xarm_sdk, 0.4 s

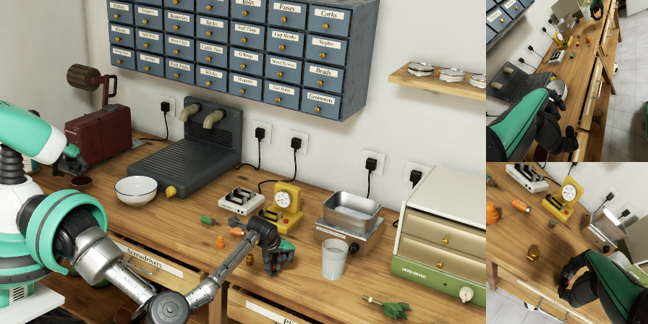R 499 -525 33, 0 0 -100, 100 0 0, 18, tips 15 29 124, 24 61 126, 7 63 126, -10 41 61, -22 40 55. L 399 190 152, 0 0 -100, -71 71 0, 20, tips 17 -22 107, 17 -71 108, 6 -43 74, -10 -40 66, -21 -39 59. Camera -702 -1159 1018, 76 48 -43, 54 -84 3
right.set_servo_cartesian([499.1, -525.0, 32.6, -180.0, 0.1, 90.0])
right.set_gripper_position(160)
right.move_thumb(15.3, 28.8, 124.1)
right.move_index(23.7, 61.0, 125.6)
right.move_middle(6.6, 62.8, 125.6)
right.move_ring(-9.7, 40.8, 61.0)
right.move_little(-21.6, 40.2, 55.2)
left.set_servo_cartesian([399.4, 190.0, 151.8, -180.0, 0.2, -135.2])
left.set_gripper_position(173)
left.move_thumb(17.2, -22.4, 106.8)
left.move_index(17.0, -70.7, 107.8)
left.move_middle(6.4, -43.1, 73.9)
left.move_ring(-10.0, -40.1, 66.3)
left.move_little(-21.1, -39.0, 59.4)

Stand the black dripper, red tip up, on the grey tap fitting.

right.set_servo_cartesian([508.4, -518.8, 56.3, -180.0, 0.0, 89.9])
right.set_gripper_position(29)
right.move_thumb(15.9, 33.6, 123.1)
right.move_index(23.2, 58.9, 124.9)
right.move_middle(6.6, 61.4, 124.6)
right.move_ring(-9.7, 41.0, 61.0)
right.move_little(-21.3, 40.2, 55.1)
left.set_servo_cartesian([399.5, 190.0, 151.7, -180.0, 0.2, -135.1])
left.set_gripper_position(172)
left.move_thumb(17.2, -22.3, 106.8)
left.move_index(17.2, -70.1, 107.7)
left.move_middle(6.5, -43.1, 74.0)
left.move_ring(-10.0, -40.8, 65.8)
left.move_little(-21.4, -39.5, 59.0)
